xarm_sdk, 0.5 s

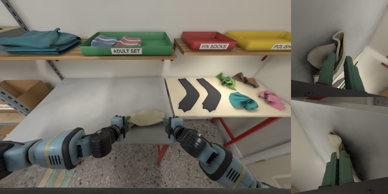R 492 -112 804, 78 31 -53, -56 0 -83, 3. L 490 99 814, 79 -30 -54, 56 0 83, 18. Base. Head 0 46. Camera 200 0 1298, 70 0 -72, 0 -100 0
right.set_servo_cartesian([491.6, -112.1, 804.1, -122.9, 10.3, -74.8])
right.set_gripper_position(21)
left.set_servo_cartesian([489.9, 99.3, 813.9, 122.9, 9.6, 75.1])
left.set_gripper_position(138)
base.move(0.0, 0.0, 0.0)
head.move(0.1, 45.8)

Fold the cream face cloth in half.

right.set_servo_cartesian([491.6, -112.2, 804.2, -122.8, 10.3, -74.8])
right.set_gripper_position(0)
left.set_servo_cartesian([479.6, 99.5, 821.2, 122.9, 9.6, 75.0])
